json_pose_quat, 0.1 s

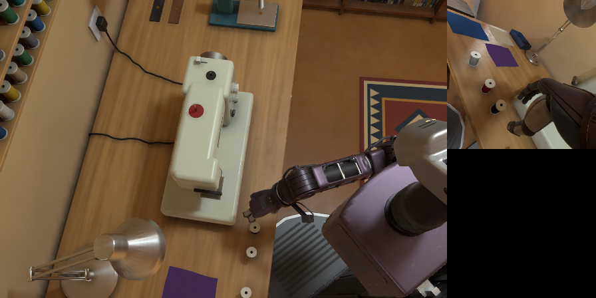R 241 104 123, -1 -1 -100, 34 94 -1, 43, tips 12 11 104, 20 67 105, 5 67 106, -8 34 56, -18 33 50. Camera 98 265 1253, 30 -16 -94, -59 -81 -5
{"arm": {"position": [0.241, 0.104, 0.123], "rotation": [0.003, -0.174, -0.985, 0.004], "gripper": 0.043, "thumb": [0.012, 0.011, 0.104], "index": [0.020, 0.067, 0.105], "middle": [0.005, 0.067, 0.106], "ring": [-0.008, 0.034, 0.056], "little": [-0.018, 0.033, 0.050]}}

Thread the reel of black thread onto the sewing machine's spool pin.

{"arm": {"position": [0.234, 0.130, 0.093], "rotation": [0.002, -0.175, -0.985, 0.002], "gripper": 0.044, "index": [0.020, 0.068, 0.105], "middle": [0.005, 0.068, 0.106], "little": [-0.018, 0.033, 0.051]}}
